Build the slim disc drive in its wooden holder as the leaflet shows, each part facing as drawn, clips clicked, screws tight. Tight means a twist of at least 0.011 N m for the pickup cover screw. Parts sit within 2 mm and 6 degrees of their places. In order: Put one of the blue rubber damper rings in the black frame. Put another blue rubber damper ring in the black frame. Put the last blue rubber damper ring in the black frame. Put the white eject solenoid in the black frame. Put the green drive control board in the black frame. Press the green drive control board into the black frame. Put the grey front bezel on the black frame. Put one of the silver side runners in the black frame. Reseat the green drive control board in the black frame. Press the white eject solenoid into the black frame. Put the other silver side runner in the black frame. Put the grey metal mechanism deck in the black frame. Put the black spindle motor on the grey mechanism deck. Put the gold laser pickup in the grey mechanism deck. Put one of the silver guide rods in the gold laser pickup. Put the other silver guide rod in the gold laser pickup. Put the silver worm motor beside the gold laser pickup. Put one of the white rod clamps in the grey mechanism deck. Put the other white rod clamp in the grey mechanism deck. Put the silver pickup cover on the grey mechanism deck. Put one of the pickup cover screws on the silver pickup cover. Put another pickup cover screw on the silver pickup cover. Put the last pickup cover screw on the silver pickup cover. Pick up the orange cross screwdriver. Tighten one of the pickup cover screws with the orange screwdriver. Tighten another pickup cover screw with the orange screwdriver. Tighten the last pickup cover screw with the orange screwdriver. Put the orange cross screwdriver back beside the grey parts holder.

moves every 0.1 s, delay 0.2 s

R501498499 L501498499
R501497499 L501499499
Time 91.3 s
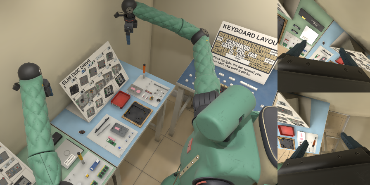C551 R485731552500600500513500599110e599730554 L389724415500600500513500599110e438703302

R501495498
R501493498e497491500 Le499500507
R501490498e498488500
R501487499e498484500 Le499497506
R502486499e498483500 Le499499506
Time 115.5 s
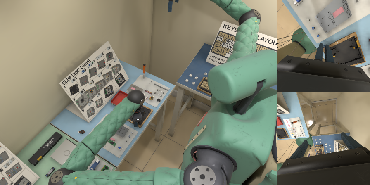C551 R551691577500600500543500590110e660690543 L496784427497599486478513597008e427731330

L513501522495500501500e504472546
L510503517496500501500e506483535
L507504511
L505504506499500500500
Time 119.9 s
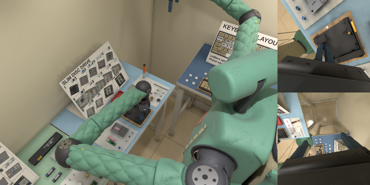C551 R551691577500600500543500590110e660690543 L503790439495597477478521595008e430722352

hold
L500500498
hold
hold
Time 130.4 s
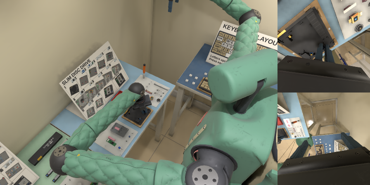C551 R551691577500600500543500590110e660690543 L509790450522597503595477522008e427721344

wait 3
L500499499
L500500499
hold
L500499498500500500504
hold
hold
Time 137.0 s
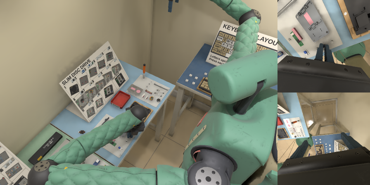C551 R551691577500600500543500590110e660690543 L487791409478597495595522521007e420702320

hold
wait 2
L501499498500500499500
L501499499501500498500
L500499499501500496500
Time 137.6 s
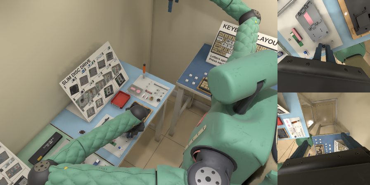C551 R551691577500600500543500590110e660690543 L487791409478597495595522521014e420703320

L500499499502500494500
L500500499502500493500
L500500499502500493500
L501499500501500495500
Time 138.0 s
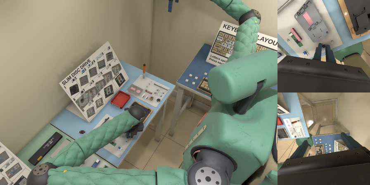C551 R551691577500600500543500590110e660690543 L487791409485599497596515522014e420704315

L501499499501500497500
hold
hold
L500498499500500500500
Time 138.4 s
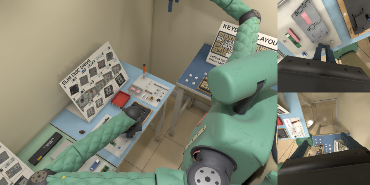C551 R551691577500600500543500590110e660690543 L487792409491600498597509522014e420705312

hold
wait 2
L501499499500500500497
L501499499500500500509
hold
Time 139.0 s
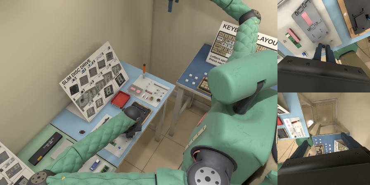C551 R551691577500600500543500590110e660690543 L487791409491600498597509522014e420705312

L500499499500500500497
L500499499500500500497
hold
L501499499500500500497
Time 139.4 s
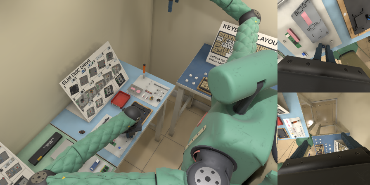C551 R551691577500600500543500590110e660690543 L487792409491600498597509522008e420705312

L501499499500500500497
hold
hold
hold
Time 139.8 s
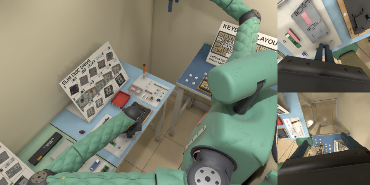C551 R551691577500600500543500590110e660690543 L487792410492600498597509522008e420705312

hold
L500497498
L500496499
L500494500
L501492502
L501490506
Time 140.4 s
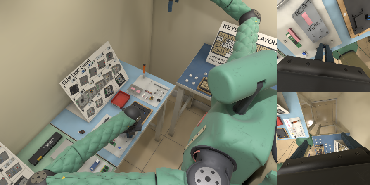C551 R551691577500600500543500590110e660690543 L487790410492600498597509522008e420704312

L501489511
L500489518501500501500
L500490523501500502500
L499493528
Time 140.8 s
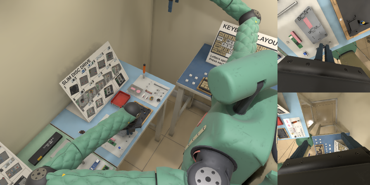C551 R551691577500600500543500590110e660690543 L487787414491600498597509522008e420702316

L499496531501500502500
L499499532501500503500
L499499530
L499499530501500502500
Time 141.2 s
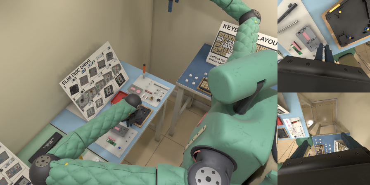C551 R551691577500600500543500590110e660690543 L486785427488599499597512522008e421701328

L499499531502500503500
L499500530
L499500528502501502500
L499501523
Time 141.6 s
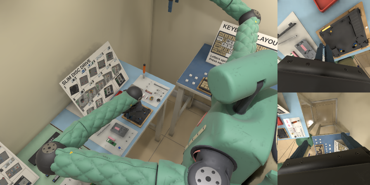C551 R551691577500600500543500590110e660690543 L485786441485599500596515522008e423702340

L499501518501500502500
L499503512
L500504506
L501504502
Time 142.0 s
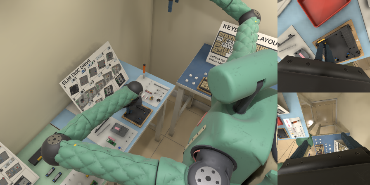C551 R551691577500600500543500590110e660690543 L485787449483598501596517522008e425702347

L501503500
L501502499
L501501499
hold
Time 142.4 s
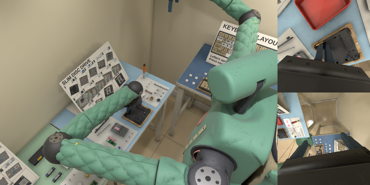C551 R551691577500600500543500590110e660690543 L485789450483598501596516522008e425703348

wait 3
L501499499
hold
L501500499
hold
L501500498
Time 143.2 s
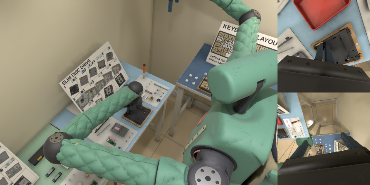C551 R551691577500600500543500590110e660690543 L485789450483598501596517522008e425704348

L500500498
hold
hold
hold
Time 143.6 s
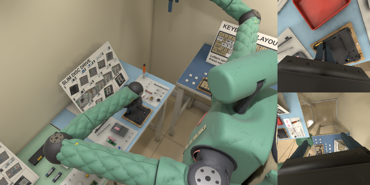C551 R551691577500600500543500590110e660690543 L485790450483598501596516522008e425704348

L501499499
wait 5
L500500499
hold
hold
hold
hold
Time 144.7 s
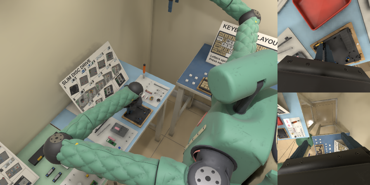C551 R551691577500600500543500590110e660690543 L485790450483598501596517522008e425704348

hold
hold
L500499499500500500504
hold
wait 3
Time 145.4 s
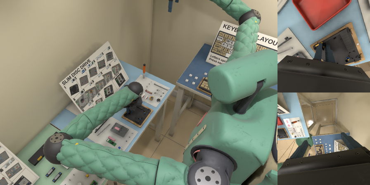C551 R551691577500600500543500590110e660690543 L485790450483599501596516522012e425704348

hold
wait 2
L501497499
L501495499
L501492498
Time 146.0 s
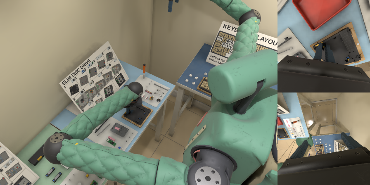C551 R551691577500600500543500590110e660690543 L485790450483599501596516522012e425704348

L500489497501498500500
L500489494501495500500
L499491491501491500505
L499494487501487499500
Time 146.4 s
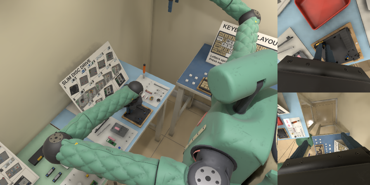C551 R551691577500600500543500590110e660690543 L485787449483598502596516524012e425702347

L498496484501484499503
L497497483501482499500
L497498483502481499500
L497499483502481499500
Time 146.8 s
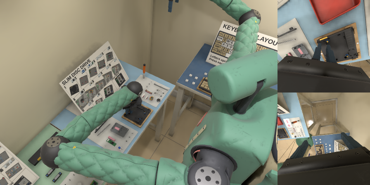C551 R551691577500600500543500590110e660690543 L484785444484599500589515543017e424704342

L497499482502481499500
L498498482501481499500
L498499481501480499503
L498499482502481499500
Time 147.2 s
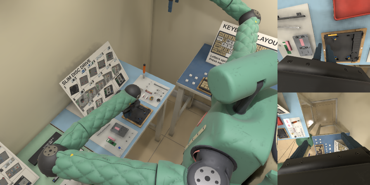C551 R551691577500600500543500590110e660690543 L483785437485599498574512566015e422707334

L496499483502481499500
L497498483502481499500
L497499483501481499503
L498499483501481499500
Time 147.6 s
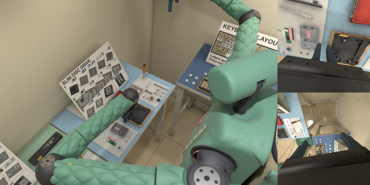C551 R551691577500600500543500590110e660690543 L481785430488599497553509584018e421710326

L498499482501481499500
L498498482502481499500
L497498482502481499500
L497499482502480499500
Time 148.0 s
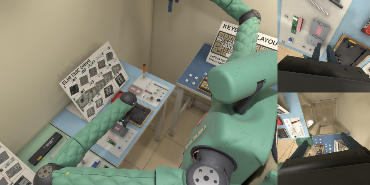C551 R551691577500600500543500590110e660690543 L480785424490599495528507596021e421713318

L498499483502481499503
L498498483502481499500
L497498483501481499503
L498499483501481499500
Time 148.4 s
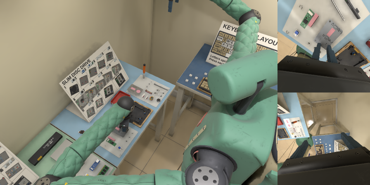C551 R551691577500600500543500590110e660690543 L479785417493600496500504600024e422716308

L498499482501481499500e502504481
L498498483502481499500e502503481
L497498482502481499500
L498499482502481499500
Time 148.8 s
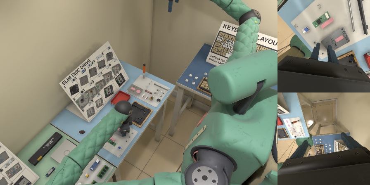C551 R551691577500600500543500590110e660690543 L478784410496600496473503596025e422718299

L497498483502481499503
L497499483501481499500
L498499482501481499504
L498500483502482499500
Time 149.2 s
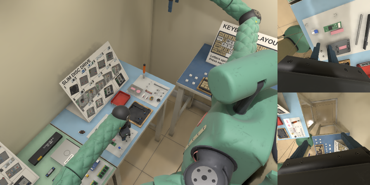C551 R551691577500600500543500590110e660690543 L477784403498600498447501585028e424720289

L498502484502483499500
L497504485501486500500
L497507487501488500500
L498508489501490500500
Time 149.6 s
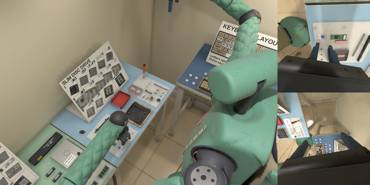C551 R551691577500600500543500590110e660690543 L476785396500600500427500569029e427723280

L499509491501492500500
L499508494500495500500
L499508496500497500500
L500506498
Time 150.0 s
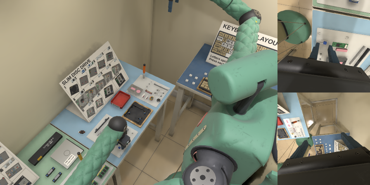C551 R551691577500600500543500590110e660690543 L475789392500600501419499559029e428725275

L500505498
L501503499
L501502499499500500500
hold
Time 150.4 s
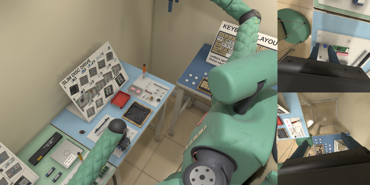C551 R551691577500600500543500590110e660690543 L474792392500600501418499557029e429727274

hold
hold
L501500498
L501501498
hold
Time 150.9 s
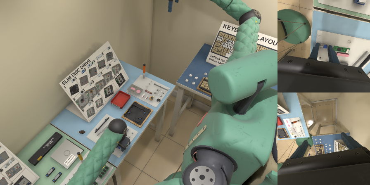C551 R551691577500600500543500590110e660690543 L475792392500600500418500557029e429727275

hold
L500499499500500500497
hold
hold
L501499499500500500497
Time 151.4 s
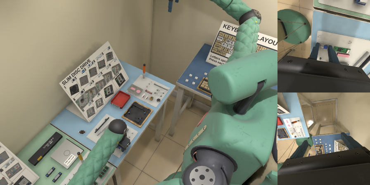C551 R551691577500600500543500590110e660690543 L475793392500600500418500557029e429727275

hold
L501499499500500500497
hold
L500499499500500500497
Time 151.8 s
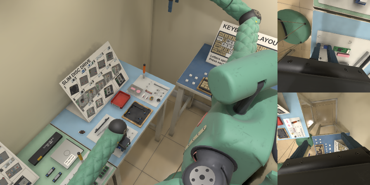C551 R551691577500600500543500590110e660690543 L475793392500600500418500557022e429727275

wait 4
L501497499
L501495499
L501492500
L502490502
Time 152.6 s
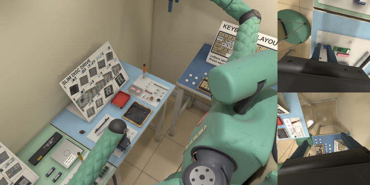C551 R551691577500600500543500590110e660690543 L475792392500600499418500557021e429727275

L504487507e495494514
L507485513e493495522
L512486521500499500500e493499533
L517490528500499500500
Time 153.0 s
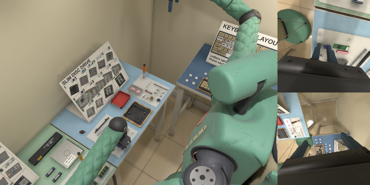C551 R551691577500600500543500590110e660690543 L476788394500600500418500557021e427725280

L519493532
L521496533
L521498533500499500500
L521499531
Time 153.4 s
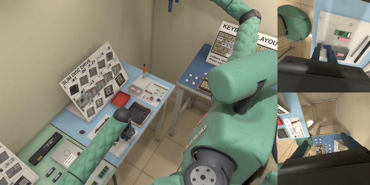C551 R551691577500600500543500590110e660690543 L483785407500600499417500556021e425727297

L522500531501499500500
L522499532
L521499533
L519499534
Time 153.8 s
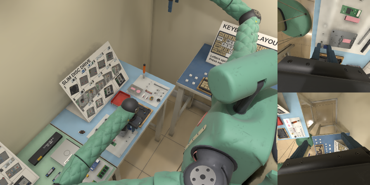C551 R551691577500600500543500590110e660690543 L491785420500600499417500555021e426731316

L519499534500499500500
L520499533
L521498533
L522498533
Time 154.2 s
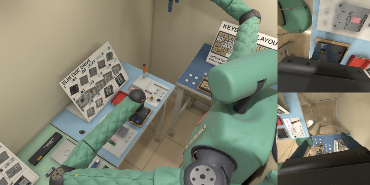C551 R551691577500600500543500590110e660690543 L499785435500600499416501554021e429734334

L520498530501499500500
L517500525
L512502519
L509505513
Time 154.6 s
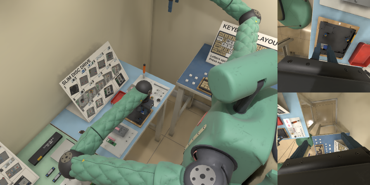C551 R551691577500600500543500590110e660690543 L508785449500600499416500554021e433735349

L504506507
L502506503
L501505500
L501504499
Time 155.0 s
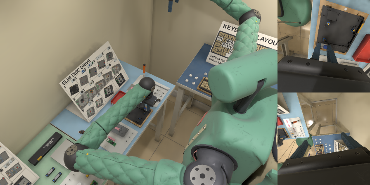C551 R551691577500600500543500590110e660690543 L511787454500600500416500554021e436737353

L501503499
L500501499
hold
hold
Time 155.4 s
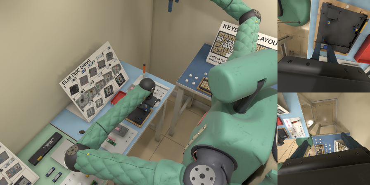C551 R551691577500600500543500590110e660690543 L511790455500600500416500554021e436738353

hold
L500499499
hold
L499500499
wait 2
